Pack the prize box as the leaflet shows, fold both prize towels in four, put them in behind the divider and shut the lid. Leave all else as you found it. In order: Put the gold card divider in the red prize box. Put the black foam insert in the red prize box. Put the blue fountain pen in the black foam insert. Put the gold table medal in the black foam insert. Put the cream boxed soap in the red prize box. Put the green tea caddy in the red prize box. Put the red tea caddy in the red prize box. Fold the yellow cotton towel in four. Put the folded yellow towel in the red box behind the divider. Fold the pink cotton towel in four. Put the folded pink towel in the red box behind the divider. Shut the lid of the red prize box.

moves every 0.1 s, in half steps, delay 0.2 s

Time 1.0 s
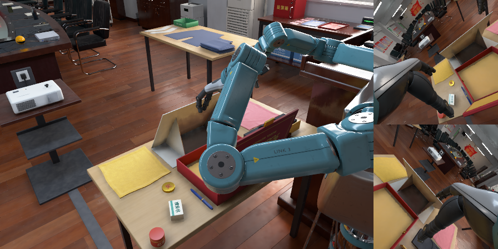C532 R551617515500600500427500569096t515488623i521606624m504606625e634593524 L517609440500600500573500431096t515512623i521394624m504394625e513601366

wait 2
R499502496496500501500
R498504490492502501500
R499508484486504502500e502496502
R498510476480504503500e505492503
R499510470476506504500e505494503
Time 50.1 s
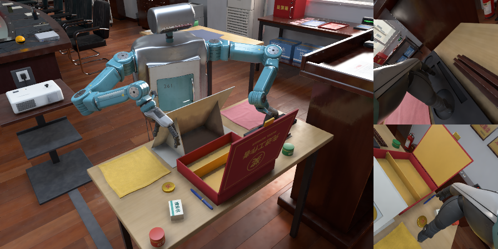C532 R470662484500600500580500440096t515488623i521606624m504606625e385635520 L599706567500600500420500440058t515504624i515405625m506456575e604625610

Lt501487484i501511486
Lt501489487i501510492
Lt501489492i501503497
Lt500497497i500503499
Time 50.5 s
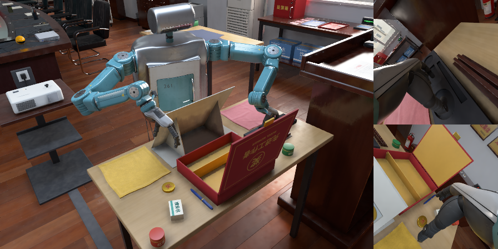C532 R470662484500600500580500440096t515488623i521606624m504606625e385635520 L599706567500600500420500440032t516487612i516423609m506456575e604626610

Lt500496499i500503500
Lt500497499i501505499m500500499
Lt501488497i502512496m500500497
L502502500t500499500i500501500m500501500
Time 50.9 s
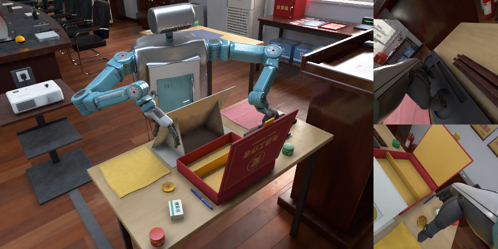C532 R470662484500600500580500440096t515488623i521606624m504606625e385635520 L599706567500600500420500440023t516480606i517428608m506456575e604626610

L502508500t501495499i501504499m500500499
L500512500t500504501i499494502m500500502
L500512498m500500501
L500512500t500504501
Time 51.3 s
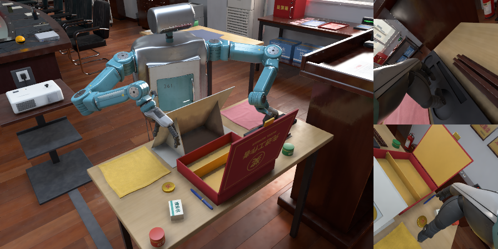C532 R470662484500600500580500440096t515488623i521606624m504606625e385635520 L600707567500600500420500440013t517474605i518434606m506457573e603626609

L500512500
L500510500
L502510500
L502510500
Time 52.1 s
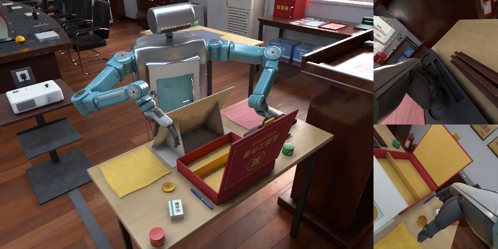C532 R470662484500600500580500440096t515488623i521606624m504606625e385635520 L600710567500600500420500440020t517478606i517429607m506457574e603627609

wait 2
Lt500498500i500501501
Lt500495500i500505500
hold
Li501505500
Li501505500
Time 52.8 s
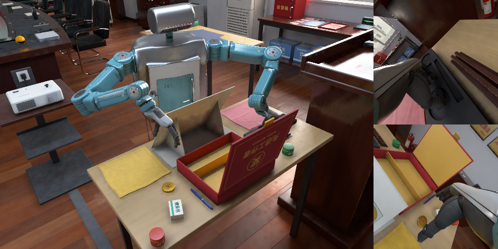C532 R470662484500600500580500440096t515488623i521606624m504606625e385635520 L600710567500600500420501440016t517475606i517431608m506457574e603627609

Lt501499500
Lt501498500i500505500
Lt500497500i500504500
Lt500501500i500502500
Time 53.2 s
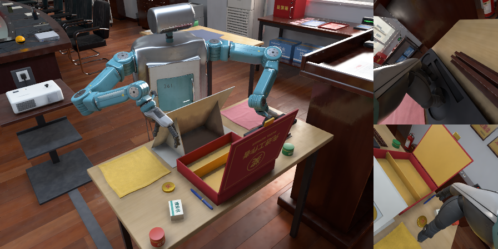C532 R470662484500600500580500440096t515488623i521606624m504606625e385635520 L600710567500600500420500440010t517472606i518437607m506457574e603627609

L500502500t501496498i501504498m500500499
L500504500t501489495i502510495m500500497
Lt502482492i503515491
Lm500500497
Lt504483492i503516491m500500497
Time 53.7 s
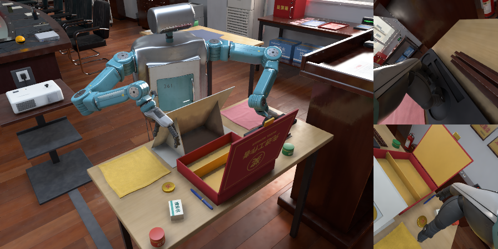C532 R470662484500600500580500440096t515488623i521606624m504606625e385635520 L600710567500600500420501440007t516470606i518439607m506457572e603627609

Lm500500497
Lm500500497
Lm500500497
hold
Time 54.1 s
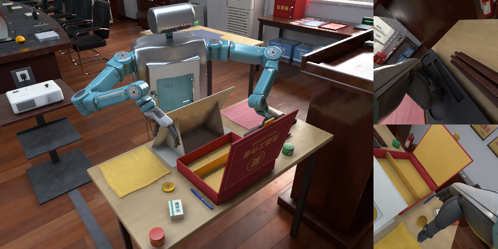C532 R470662484500600500580500440096t515488623i521606624m504606625e385635520 L600710567500600500420500440006t515468606i518439607m506457568e603627609

Lm500500497
hold
L500498500
L498486500m500499498
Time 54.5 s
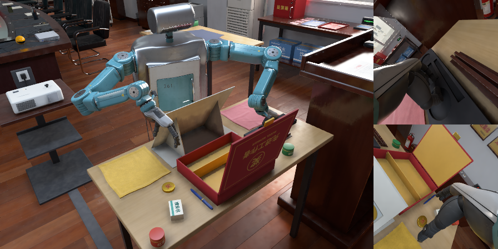C532 R470662484500600500580500440096t515488623i521606624m504606625e385635520 L600710567500600500420500440005t515468606i518439608m506457565e603627609

L497470496500504500500
L492458489500514500500t503486492i503514492m500499499
L486452480500524500500t502490495i502510495m500499499
L483448471500532500500t502493496i501508496
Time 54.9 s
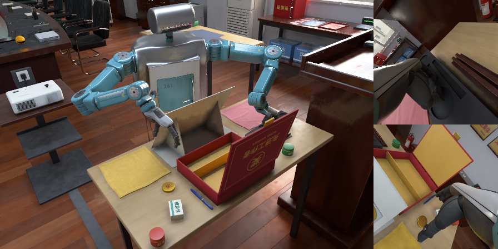C532 R470662484500600500580500440096t515488623i521606624m504606625e385635520 L599705566500600500417500444006t517469607i518439608m506456563e604626610

L480442467500538502500t502492495i501509495
L480440467500540500500t502490494i502511494
L478440467500538500500t501488493i502513493
L478440467500538500500i502513493e499472496
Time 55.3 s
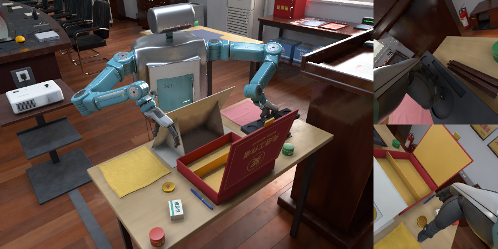C532 R470662484500600500580500440096t515488623i521606624m504606625e385635520 L595693559500600500406500467006t518469607i518439608m506455562e604622610

L478438465500540502500
L478438467500540502500t501486492i503514492
L478440467500540500500t501484491i503516491
L478440467500538500500m500500501
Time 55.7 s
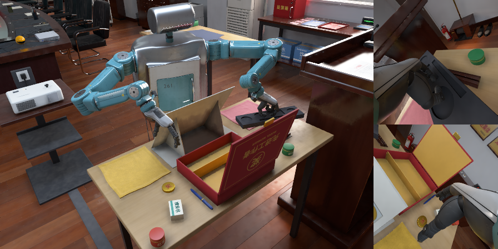C532 R470662484500600500580500440096t515488623i521606624m504606625e385635520 L590680552499600501400499495006t518469607i518439608m506455562e604616610

L478442467500538500500t502484491i502517490
L478446465500540500500
L478454465500540502500
L476462466500538502500e497478496
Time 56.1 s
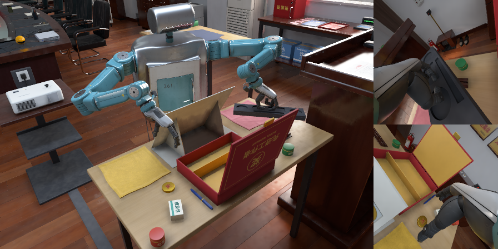C532 R470662484500600500580500440096t515488623i521606624m504606625e385635520 L586668545500600501403500524006t517468607i521440608m506455563e604612610

L474470466500538500500
L472478466500540500500
L472486466498540502500
L471492464498538502500
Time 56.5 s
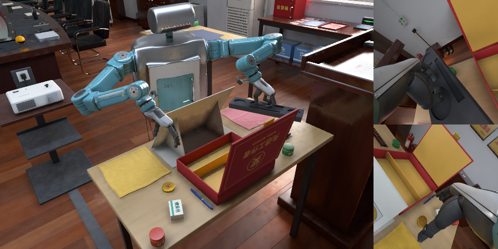C532 R470662484500600500580500440096t515488623i521606624m504606625e385635520 L580661538500600502414499551006t517468607i520440608m506455563e603609608

L470496465500538500500
L468498467500540500500
L468498469500540500500
L467500471500540502500
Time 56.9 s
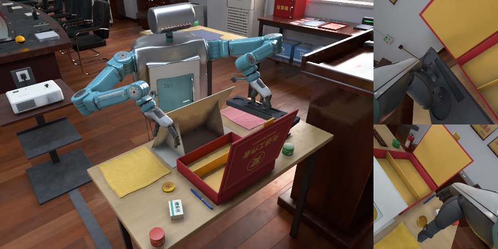C532 R470662484500600500580500440096t515488623i521606624m504606625e385635520 L574660531500600502432498573006t517468607i520440608m506455563e602609606

L463500472500538502500t504483490e496494487
L461500476498538500500e496492490
L462498478498540500500
L460500481500540502500
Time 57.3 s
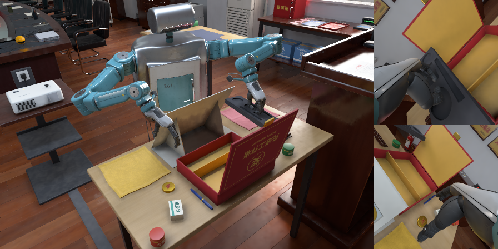C532 R470662484500600500580500440096t515488623i521606624m504606625e385635520 L566660525500600502455498589006t517468607i520440608m506455563e602608603

L458502481500538502500
L458506481500538500500
L456510483500540500500
L457514485500540500500
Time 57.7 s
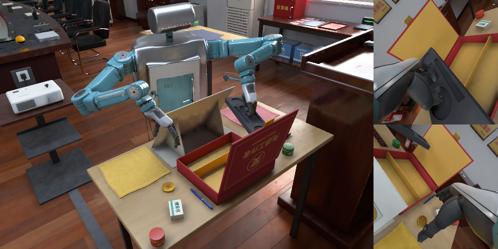C532 R470662484500600500580500440096t515488623i521606624m504606625e385635520 L557660521500600503483498598006t517468607i520440608m506455563e600608600

L457516485500538502500
L457520485500538502500
L457526485500540500500
L459530487500540500500e490504475
